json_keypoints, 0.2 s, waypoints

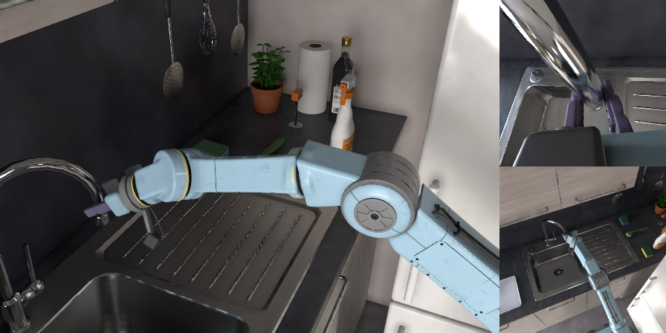R 867 95 1152, 84 20 -50, 23 -97 0, 23. Camera 301 664 1708, 35 -78 -52, -91 -42 1
{"arm": {"points": [766.1, 71.1, 1211.9, 862.6, 116.0, 1152.4, 872.4, 74.4, 1152.3]}}

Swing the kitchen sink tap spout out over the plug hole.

{"arm": {"points": [756.1, 89.1, 1212.0, 856.1, 122.4, 1152.4, 861.5, 90.0, 1152.3]}}
